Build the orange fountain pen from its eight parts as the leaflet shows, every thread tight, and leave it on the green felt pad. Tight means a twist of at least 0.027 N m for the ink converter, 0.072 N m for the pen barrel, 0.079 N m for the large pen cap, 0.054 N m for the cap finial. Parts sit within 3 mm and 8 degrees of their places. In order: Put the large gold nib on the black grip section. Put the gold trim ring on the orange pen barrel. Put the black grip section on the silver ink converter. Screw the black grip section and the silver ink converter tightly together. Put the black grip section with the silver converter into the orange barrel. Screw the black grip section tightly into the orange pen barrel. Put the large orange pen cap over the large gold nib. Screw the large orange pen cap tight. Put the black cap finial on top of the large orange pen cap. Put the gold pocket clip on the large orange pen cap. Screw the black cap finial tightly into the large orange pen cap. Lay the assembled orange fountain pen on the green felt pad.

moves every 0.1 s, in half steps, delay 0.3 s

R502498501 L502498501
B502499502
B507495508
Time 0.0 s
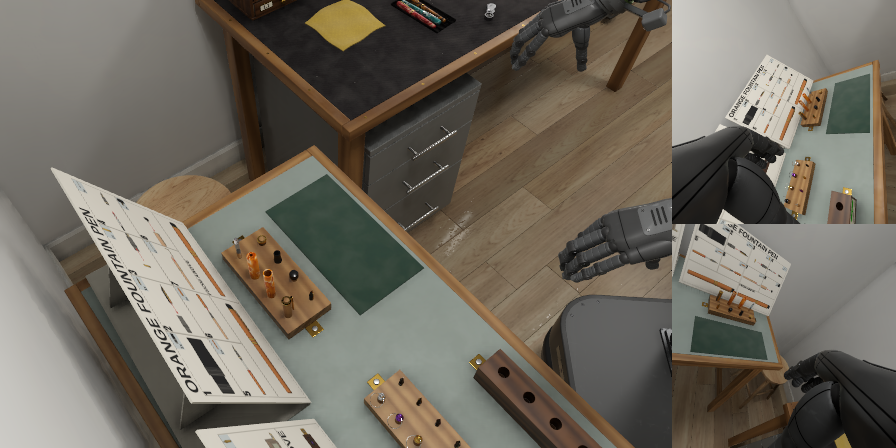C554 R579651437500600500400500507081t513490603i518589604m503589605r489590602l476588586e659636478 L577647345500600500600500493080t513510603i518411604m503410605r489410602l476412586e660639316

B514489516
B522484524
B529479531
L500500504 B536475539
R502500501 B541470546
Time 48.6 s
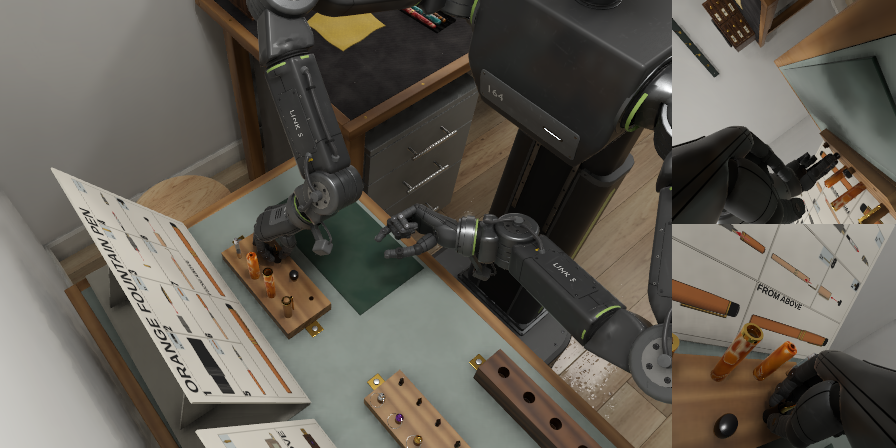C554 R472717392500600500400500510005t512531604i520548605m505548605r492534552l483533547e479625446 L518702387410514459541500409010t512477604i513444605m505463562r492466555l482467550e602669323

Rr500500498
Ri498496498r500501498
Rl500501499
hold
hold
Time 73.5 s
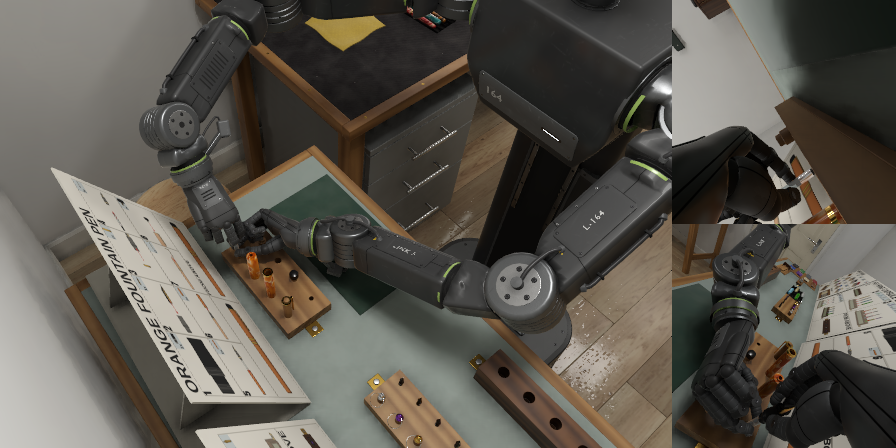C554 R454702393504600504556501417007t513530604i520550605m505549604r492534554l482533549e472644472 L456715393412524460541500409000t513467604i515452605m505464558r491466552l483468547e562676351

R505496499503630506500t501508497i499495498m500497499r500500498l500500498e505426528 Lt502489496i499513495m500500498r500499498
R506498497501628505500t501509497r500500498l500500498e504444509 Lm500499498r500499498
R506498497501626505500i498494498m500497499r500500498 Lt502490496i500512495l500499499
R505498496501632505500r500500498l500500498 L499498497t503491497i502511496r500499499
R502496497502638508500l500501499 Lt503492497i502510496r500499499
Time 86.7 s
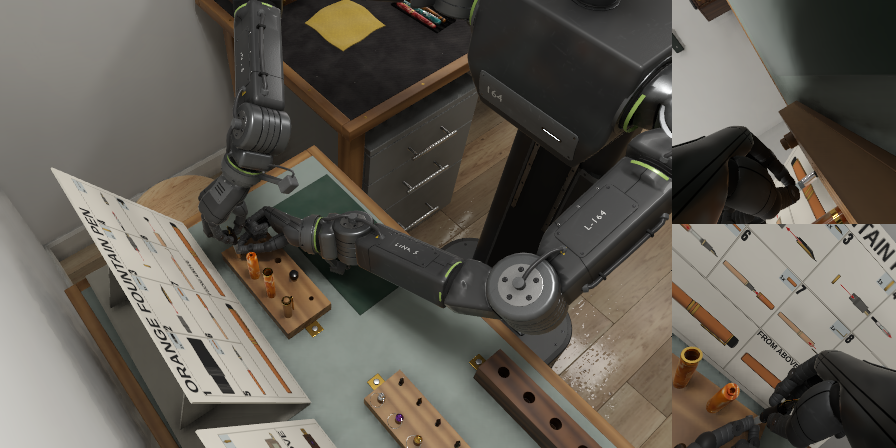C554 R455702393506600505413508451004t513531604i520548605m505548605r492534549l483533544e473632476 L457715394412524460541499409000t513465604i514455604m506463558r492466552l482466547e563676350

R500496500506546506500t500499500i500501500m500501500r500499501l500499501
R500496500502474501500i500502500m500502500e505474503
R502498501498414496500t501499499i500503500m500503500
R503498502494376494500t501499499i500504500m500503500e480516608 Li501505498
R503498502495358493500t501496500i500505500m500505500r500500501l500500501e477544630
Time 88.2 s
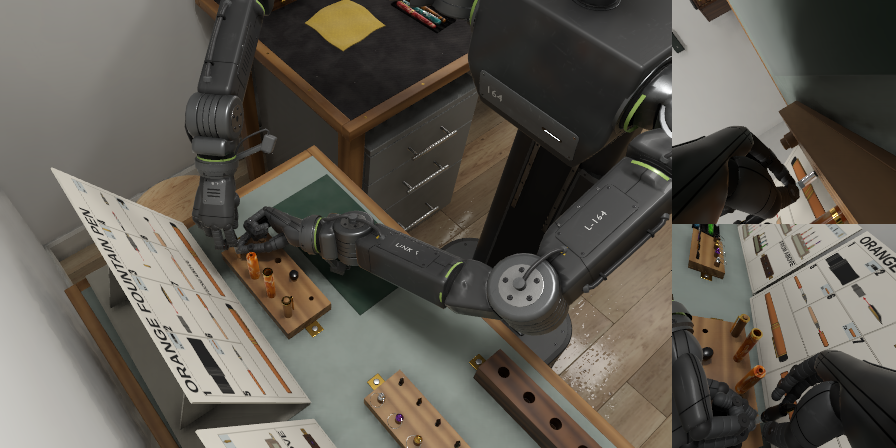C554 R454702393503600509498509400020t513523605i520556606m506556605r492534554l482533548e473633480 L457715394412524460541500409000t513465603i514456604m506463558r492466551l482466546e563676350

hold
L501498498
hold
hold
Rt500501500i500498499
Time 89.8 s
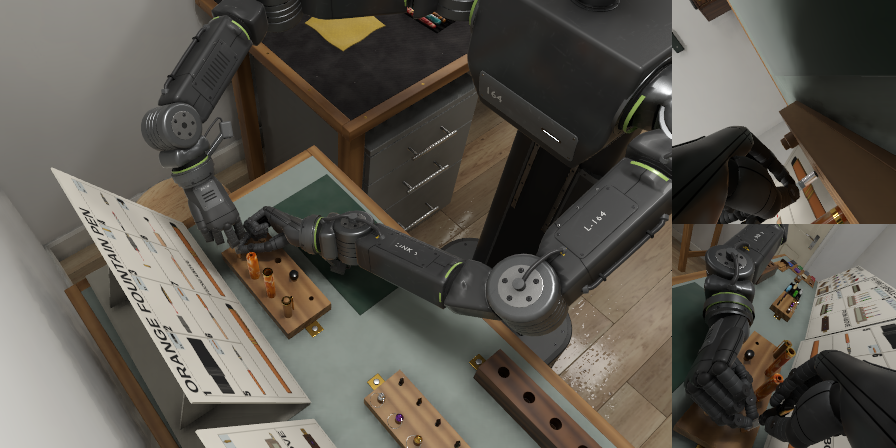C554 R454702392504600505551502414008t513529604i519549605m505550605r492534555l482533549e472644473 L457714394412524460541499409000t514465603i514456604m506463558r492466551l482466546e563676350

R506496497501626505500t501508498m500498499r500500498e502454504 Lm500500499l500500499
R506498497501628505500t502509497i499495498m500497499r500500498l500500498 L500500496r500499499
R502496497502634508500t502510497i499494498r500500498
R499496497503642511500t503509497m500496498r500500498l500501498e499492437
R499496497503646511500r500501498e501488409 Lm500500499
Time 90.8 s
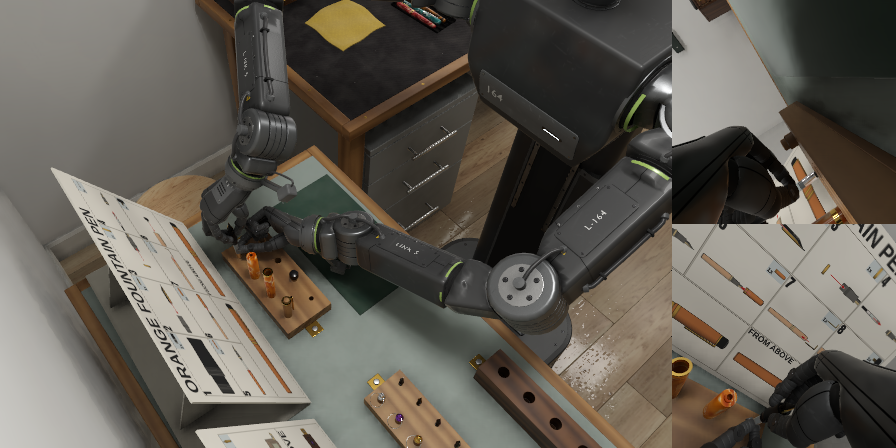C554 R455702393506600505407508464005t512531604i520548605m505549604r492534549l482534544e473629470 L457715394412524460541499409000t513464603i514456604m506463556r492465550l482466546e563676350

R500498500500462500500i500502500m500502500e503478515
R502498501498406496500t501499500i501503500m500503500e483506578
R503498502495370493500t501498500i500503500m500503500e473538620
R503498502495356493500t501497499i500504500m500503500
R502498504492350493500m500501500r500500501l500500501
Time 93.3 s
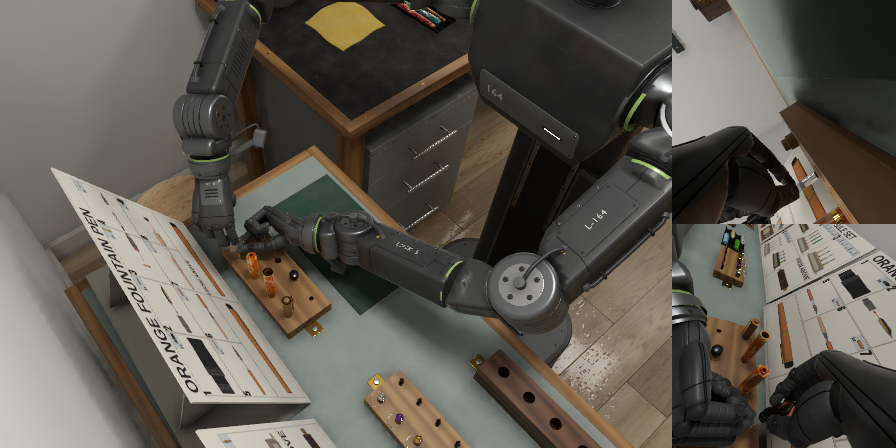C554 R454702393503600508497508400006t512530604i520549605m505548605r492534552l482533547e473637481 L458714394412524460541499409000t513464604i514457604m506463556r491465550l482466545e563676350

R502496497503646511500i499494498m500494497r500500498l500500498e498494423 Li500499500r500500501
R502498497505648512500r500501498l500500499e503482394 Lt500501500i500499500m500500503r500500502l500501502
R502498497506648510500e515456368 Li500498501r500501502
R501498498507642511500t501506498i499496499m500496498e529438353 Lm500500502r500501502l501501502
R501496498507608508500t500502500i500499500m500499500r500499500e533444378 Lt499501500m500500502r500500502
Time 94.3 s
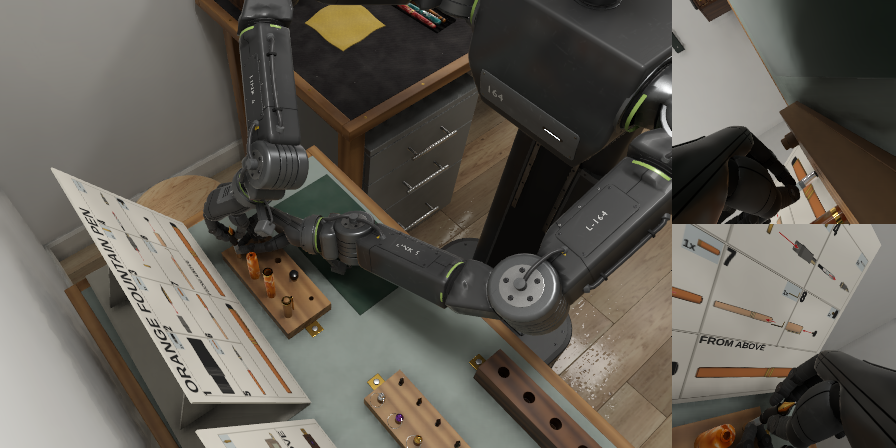C554 R455702392505600504402504518007t511530604i520549605m506549605r492534548l482533544e476623455 L458714394412524460541500409000t513465604i514455605m506463560r491466553l482467548e563676350

R503498502492352493500 Li500499500
R503498502492350493500t500497500m500503500r500500502l500500501
R502496501491358495500t500498501i500501500r500500503l500500503 Lm500500501
R500496500491366495500t500498501i500501500r500499503l500499502
R497494498490372494500r500500502l500499504e496554528
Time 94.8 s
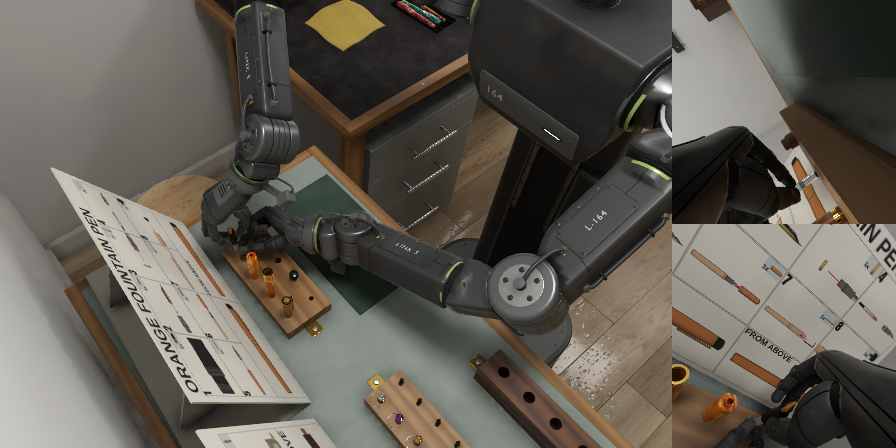C554 R455702392506600506413508452015t512526603i520554605m506554605r492534549l482533544e473625470 L458714394412524460541499409000t513467605i514455605m506463560r491466554l482467549e563676350

R495494497490370494500r500500502l500500503
R497496498489366491500r500500502
R501496498489358491500l500500501
R505496496488370489500r500500502l500500501
R506496497489408491500
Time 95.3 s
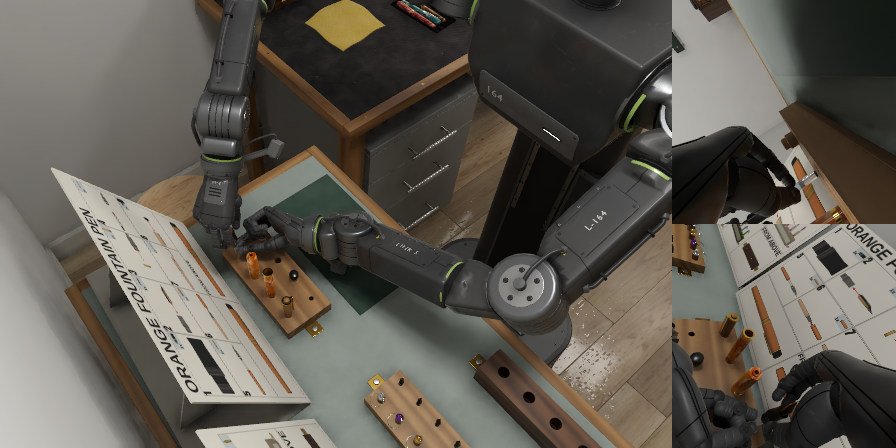C554 R455702393504600508485509402019t512523604i520555605m506555605r492533553l482532548e473633480 L458714394412524460541499409000t513467605i514454605m506463561r491466554l482467549e563676350

R508498498492448493500
hold
R504498500
hold
hold
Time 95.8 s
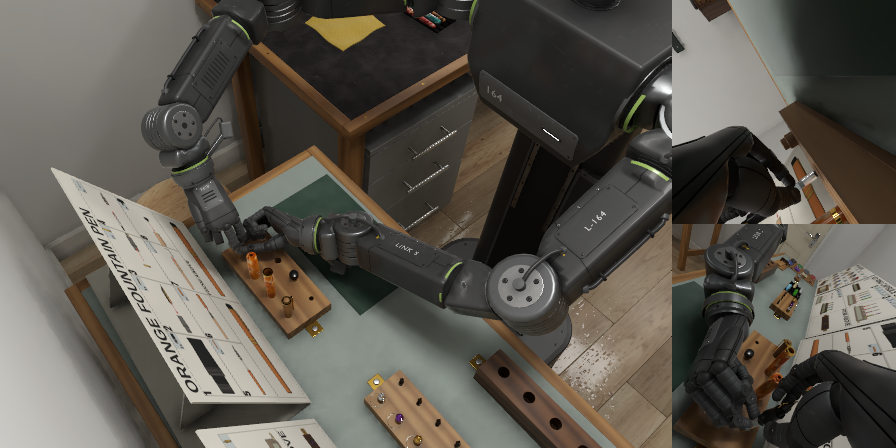C554 R454702392504600505556502417019t512523604i520555605m506555605r492533555l482533550e472644472 L457714394412524460541500409000t513467605i514454605m506463561r491466554l482467549e563676350

hold
R502500501500502500500t500504500i500497500m500496500
R500500500500504500500t500505500i500496500
Rm500495500
R500498500500504500500t500504500i500496500m500495500
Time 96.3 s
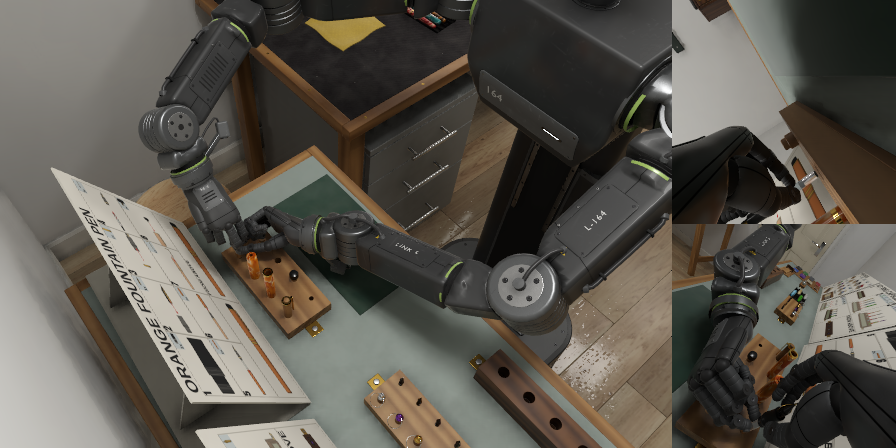C554 R455702392504600505559501419019t512523604i520555605m506555605r492533555l482533550e472644471 L457714394412524460541500409000t513467605i514454605m506463561r491466554l482467549e563676350

R503498499500504500500t500502500i500496500 L499498497i499499500
R503498499502512501500t500502499i499500500m499500500
R503498499502548504500t501506498i499499499m499499499r500501499l500500499e499480534
R502500501504588505500r500500497l501500498 L501498498
R502498501505616507500e502444561 Le500500504
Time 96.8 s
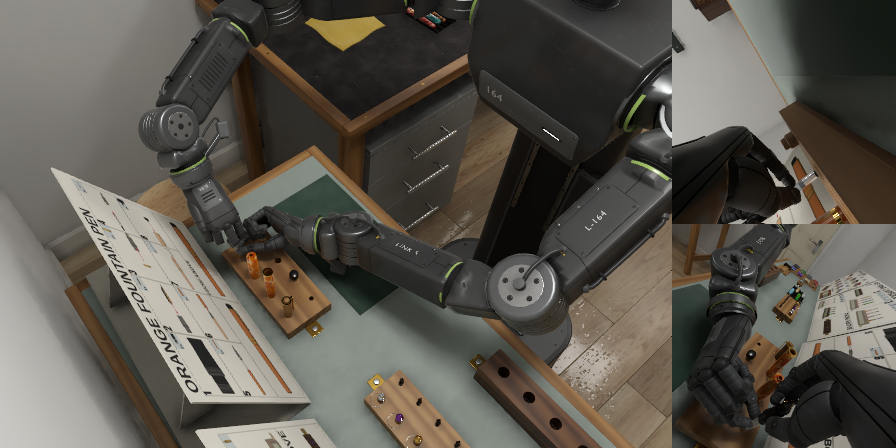C554 R454702392505600505557501418009t512528605i520550605m506549605r492533555l482533550e472644471 L457714394412524460541499409000t513467605i514454605m506463561r491466554l482467549e563676350

R504498500503626506500t500505499i500497500m500498500r500500498l501500498
R505496499501626505500t500506498i500496499m500498499r500500498l500500498
R508498498502624504500t500507498i500495499r500500498l500500498e503450502
R506496497501626505500t501508497i499495498m500498498r500500498l500500498 L499500497
R505496496503634506500t503509497i499495498m500497499r500500498l500500498
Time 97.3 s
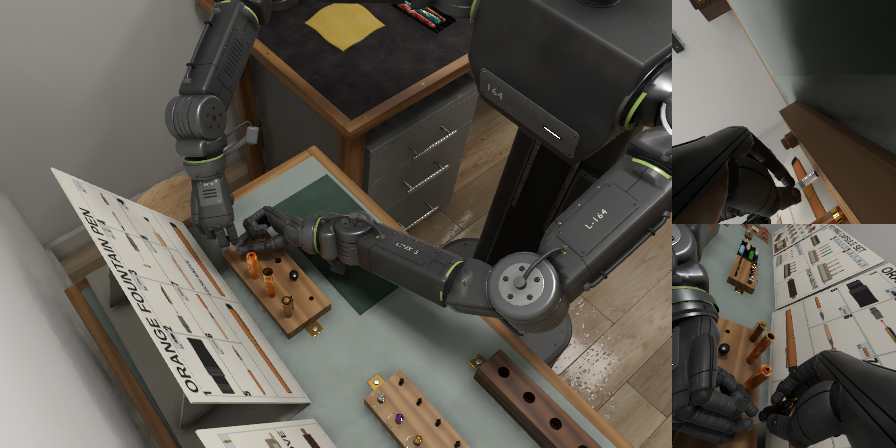C554 R454703393503600507507507400007t513530604i519551605m505548604r492533553l483533548e472637480 L457714394412524460541499409000t513467605i514454605m506463561r491466554l482467549e563676350

R502496497504640509500r500500498 Lt500499499
R500496496504646509500i499494498l500501498e500492415 L501498498
R499496497506648510500r499501498e506480388
R502498497507648511500e521456362 L501498498i500502500
R501496498507634511500t502506498i499497499m500499499e532444359 Lt500494498i501507498m500500499r500500499l500500499
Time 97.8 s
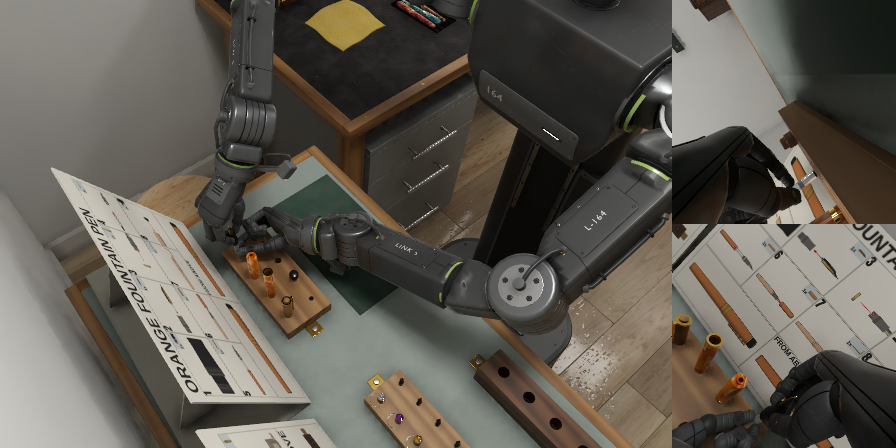C554 R455703393506600506429509430004t512532603i520550605m505547604r492533550l482533545e473630477 L457715394412524460541499409000t513468605i513453605m506463561r491466554l482467549e563676350

R501496498507596508500t501502500i500501500m500501500r501499501l500500501e531452389 Lt500492498i501508498m500500497r500500498l500500498
R498496499504540505500t501500500i500502500 L499498497t500493498i501506498
R498496499502470501500t501499499i500502500m500502500l500499501e503476506 Lt500496499i501505499m500500497r500500498l501500498
R500498500498410496500t501499499i500503500m500503500e485504570 Lt500498499i501504498m500500497r500500498l500499498
R502500501496374495500t501499499i500503500m500503500e475536617 Li501503499m500500499r500499498l500499499
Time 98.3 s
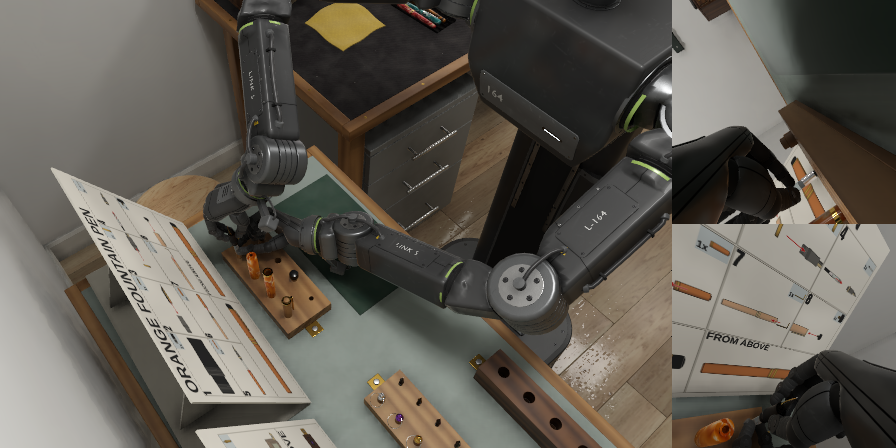C554 R455703392506600503401505513005t511530604i520549605m505546604r492534548l482534544e476623456 L457715394412524460541500409000t513467604i514454605m506463560r491466554l482467548e563676350

R503498502494358494500t501499500i500503500m500504500 Lt500499500i500502499r500499500l500499500
R502498504492352493500t500499500m500502500 Lm500500502r500500501l500500501
R501496503492352493500m500503500r500500501e492540599 Li500503499
R502496501491358495500t500498501m500503501r499500503l500500501 Ll500500501
R498496499490366494500t501497501i500501501m500503501l500501503 Li500502499r500500501
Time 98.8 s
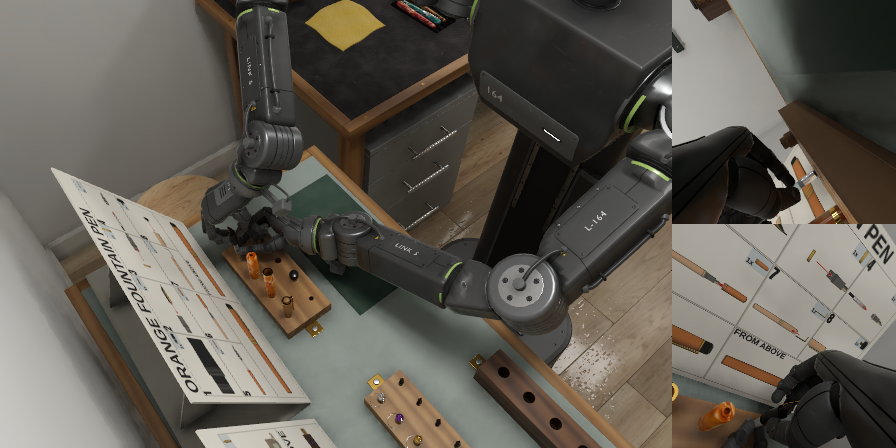C554 R455703392506600506407507465012t512527603i520553605m505550604r493533549l482533545e474624467 L457715394412524460541500409000t513467604i514453605m506463557r491465551l482466546e563676350

R497496498489372496500m500503501r499501504l500500503e496562523 Lt499499500m500500501l500500501
R495496497488374493500r500501503l500500503 Li500501500r500500501
R499496497488394493500r500501503 Lm499500501r500500501l500501501
R501496498490430494500t500499500m501500500r500500502 Lm499500501
R505496499l500500502 Lr500500501
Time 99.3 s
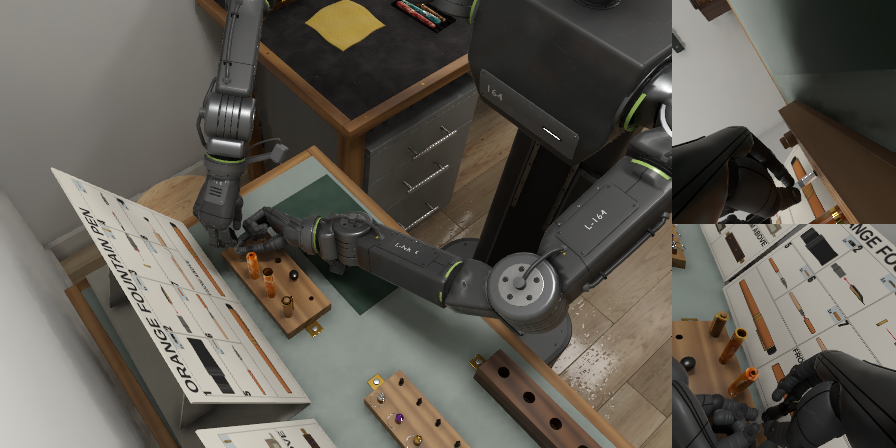C554 R455703393505600508473509404018t512524604i520555605m505554605r492533552l482533547e473631480 L457714394412524460541499409000t513467605i513453605m506463559r491466553l482466547e563676350

Lt500500499m500500501l501500501
L501498498
hold
Ri500499499
Rt500505500i500494499m500496500 Lt500497500i501504499
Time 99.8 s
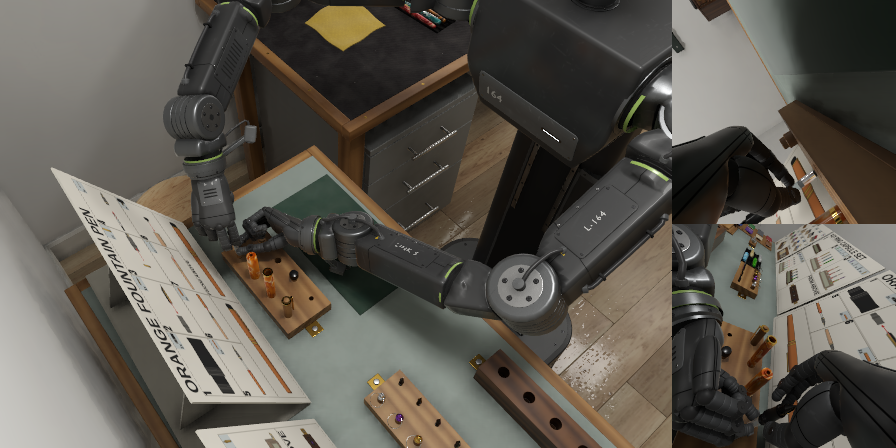C554 R454702392504600505520504402020t512523604i520555606m506555605r492534555l482533550e472640479 L457715394412524460541499409000t513467605i513452606m505463560r491466554l482467548e563676350

R501498498502502501500i500495500 L499498497t500494499i501507498m500500498r500500498l500500499
Rm500496500 Lt500493498i501508497m500500497l500500498
R501498498502504501500t500504500i500496500m500496500 L501498498t500495498i501506498r500500498
R503500499502504501500t500504500m500496500 Lt500497499i501504499m500500498r500500498l500500498
R503500499502506501500t500502500i500498500m500499500 L499498497t500498499i501503499l500499499
R503498499502524504500t501507498i499497499m499499499r500500499l501500498 Li500502499m500500501
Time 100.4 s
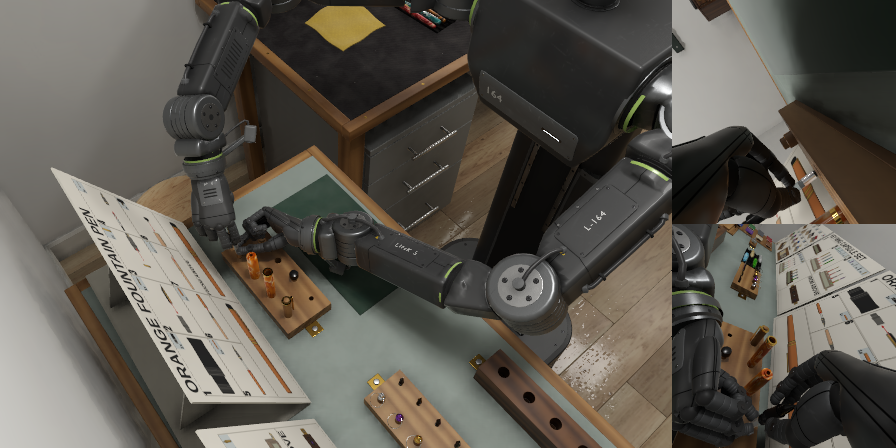C554 R454702392504600505519504402011t512527604i520550605m506552605r492534555l482533550e472640479 L457715394412524460541499409000t513467604i514454605m505463559r491466553l482467548e563676350

R503498499502552504500t501510496i499496498m499498498r500500497 Lt500499500r500500501l500500501
R503500499504578505500i499495498 Li500501500
R503498499504594505500t501511497i499493498m500496499l501500498 L501498498t500495499i501505499
R503498499504600505500t502511497i498492498m500496499r500500498 Lt500493498i501507498m500500499r500500499l500500499
R504498498501602505500r500500498l500500498 Lt500495499i501505498
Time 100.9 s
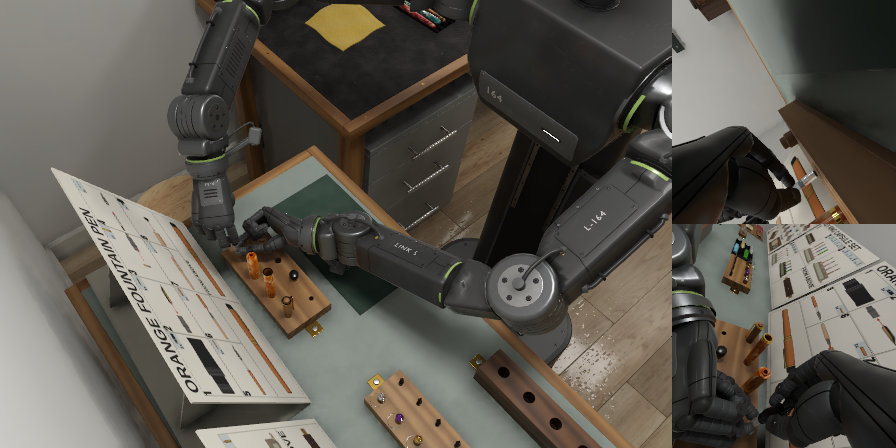C554 R454702392504600506508506401006t513530604i520549605m505548604r492534554l482533549e473638480 L457715394412524460541499409000t513468604i514453605m505463558r492466551l482466546e563676350

R502498497500584504500t503511496r500500498l500500498 L499500497t499497499i500504498
R502498497500556504500r500500498l500500498 Lt499498499i500503499
Li500502499m500500501r500500501l500500501
R501498498r500500498l500500498 Lt500499500
Li500501500m500500502r500500502l500500502
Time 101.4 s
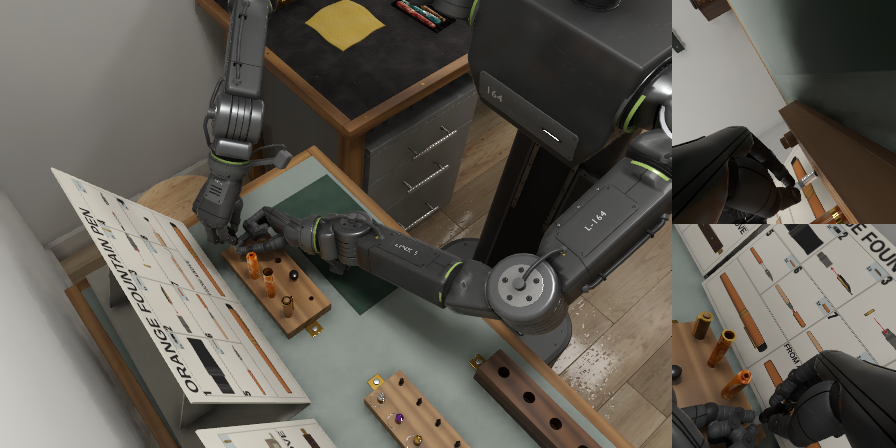C554 R454702393505600507448508415004t511531604i520548606m505547604r492533551l482533546e473631480 L457714394412524460541500409000t513467605i514453605m505463558r492466551l482467546e563676350

Lt501496499i501504499
Rt505511496i499494498r500501499l500501499 Lt501494498i501505498m500500499r500500499l501500500
R501498498499502502500t503506499i500497499m500499500 Lt500496499i501504499
R501498498499504502500t500499500i500501500m500501500r500500501l500500501 Lt500497499i500503499r500500499
R501498498498484499500r500499501l500499501
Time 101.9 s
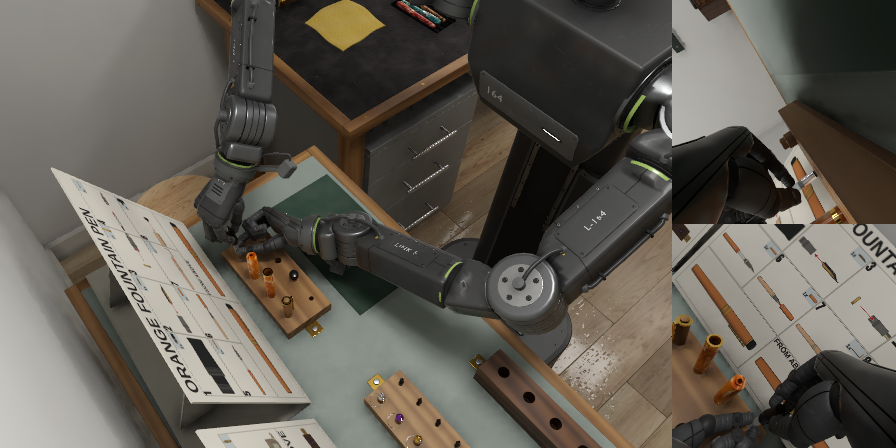C554 R454702392505600506438507422004t510530604i519547605m505547604r492533549l482533544e473630479 L457715394412524460541499409000t513468605i514453605m505463560r492466553l482467548e563676350

R502500501499450497500t500499500i499502500m500502500e501498507
R502500501498420496500t501499500i500502500m500503500 Lt500498499i501502499m500500501
R502498501496400495500t502499500m500502501r500500501l500500501 Li500502500r500500501
R501498498494394494500t503503500i500499500r500501506l501500506 Ll500500501
R499496497492390493500t503508498i500496499m500498500r500501505l501500505 Lt500495499i501507498
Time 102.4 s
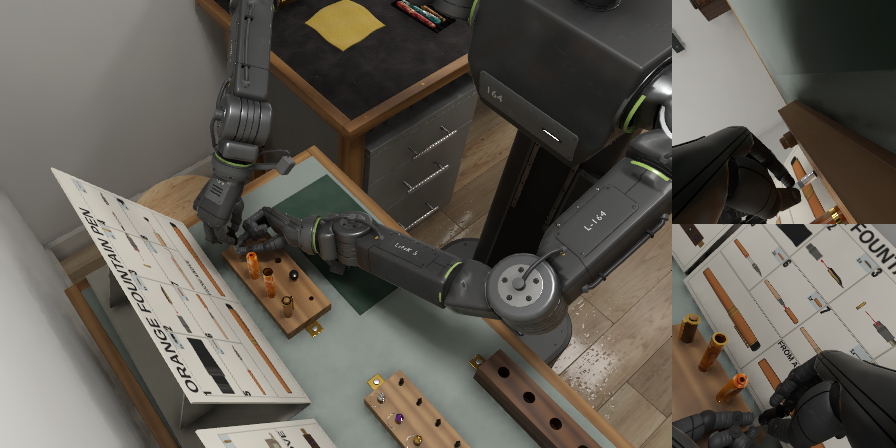C554 R454702392505600506448508415008t510528604i519549605m505548604r492533549l482533544e473630479 L457715394412524460541500409000t513467604i514453605m505463558r492466552l483467547e563676350

R502496497491410495500t502512496i499494498m500496498r500501501l500501501 Lt500494498i501508497m500500498r500499498l500500499
R504496498493442496500t501513496i499493498m500495498r500500498l500500498 Lt500495499i501506498
Rl500500498 Lt500496499i501504499
R504496498498492499500r500500498l501500498 Lt500497499i500502499
R504498498500500500500i499493497r500500498 Lt500498499i500502499m500501501r500501501
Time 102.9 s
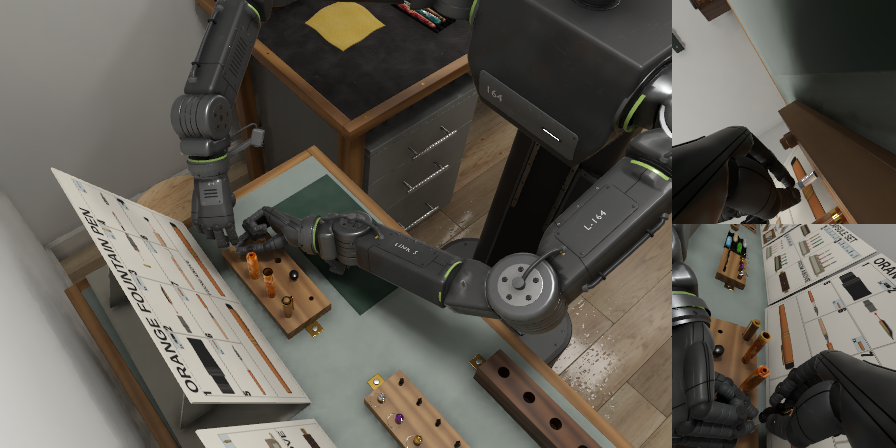C554 R454702393504600506512506401006t513530604i520549605m505548604r492534553l482533548e472637480 L457715394412524460541499409000t513467604i514454605m505463558r492465552l482467547e563676350

R503498499500504500500t499511496r500500498l500500498 Li500501499r500501502l500500501
R501498498501524503500r500500498l500500498 L501498498t500498500m500500502
R501498498502552504500e502462508 Lt500495499i501505499
R503498499504578505500 Lt500492498i501508498m500500499r500499499l500500499
R503498499504594505500i498495498r499501499l500501499 L499498497
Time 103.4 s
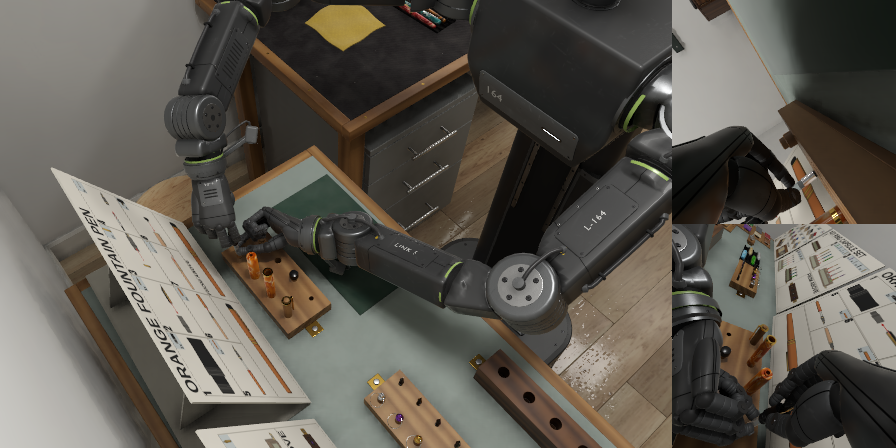C554 R454702392504600505517505402005t514531604i520548605m505547604r492534550l483533545e472639479 L457715394412524460541499409000t513468604i514453605m505464558r492466552l482467547e563676350

R503498499504600505500 Lm500500497r500500498
R503498499503602506500 Lt500494498i501506497r500500498l500499498
R501496498501584505500 Lt500496499i501505498l500499499
R501496498500556504500t505511497m500496498r500501499l500501499 Lt500497499i501504499
Lt500498499i501503499m500500501r500500501l500500501
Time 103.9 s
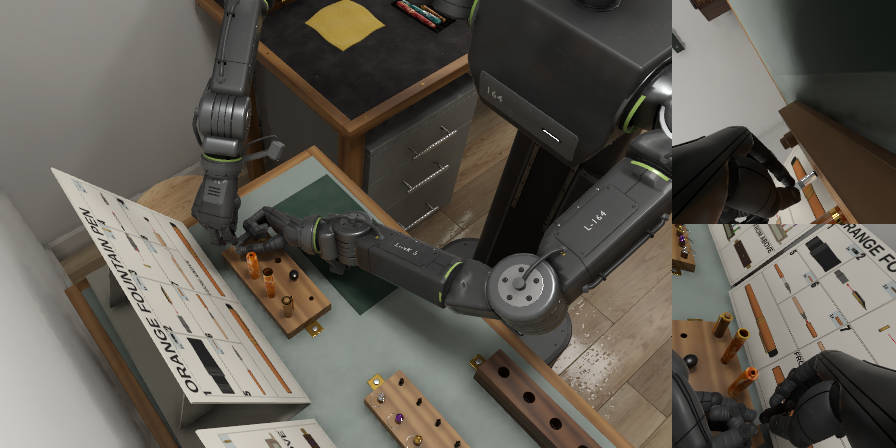C554 R454702393505600507465508407005t510531604i520548605m505548604r491534548l482534543e473630480 L457715394412524460541499409000t513467604i514454605m505463557r492465551l482467546e563676350

Lt500499499i500503499m500500502r500500502l500501502
R501498498 Lt500499500i500502499m500500503
Rt506511496r500501499 Lr500500502
L502498497t500495499i501506498
R501498498500502500500t503505498i500498499m500498499 Lt500494498m500500499r500500499
